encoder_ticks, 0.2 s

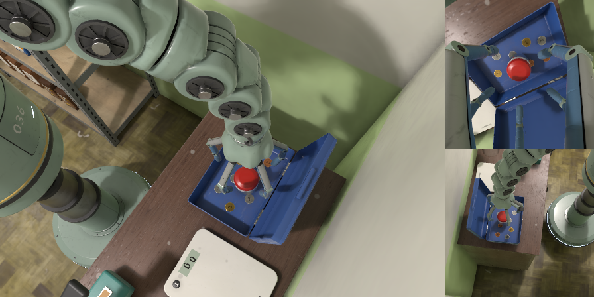R joints 34 26 -14 13 7 16 23, 571 -157 124, 3 0 -100, 82 -58 3, 117, tips 0 -70 192, 58 -19 192, 36 50 192, -37 50 192, -55 -18 191. Torso joints 347. Camera 494 -390 828, 4 39 -92, 98 -20 -4
2433,2345,1894,2196,2129,2226,2312,117,0,-70,192,58,-19,192,36,50,192,-37,50,192,-55,-18,191,347

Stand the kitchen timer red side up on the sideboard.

2429,2356,1898,2194,2108,2217,2333,98,0,-61,192,48,-15,191,30,41,192,-30,41,192,-48,-16,191,347
